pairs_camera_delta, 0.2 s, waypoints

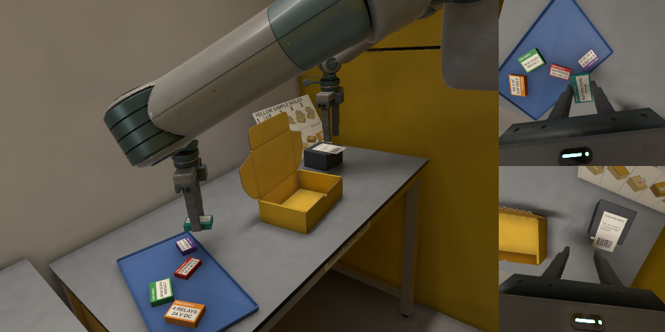R 300 -112 1282, 12 91 39, 59 -38 71, 61. L -137 147 936, 11 92 38, 3 -39 92, 44. Base. Camera 584, -12 -92 -38

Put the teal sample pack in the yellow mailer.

R: position x=+0 y=+0 z=+0 | L: position x=+69 y=-20 z=+6 rotation rx=+0.7 ry=+5.7 rz=+1.8 grip=-11 | base forward=+0 left=+0 turn_left=+0.0
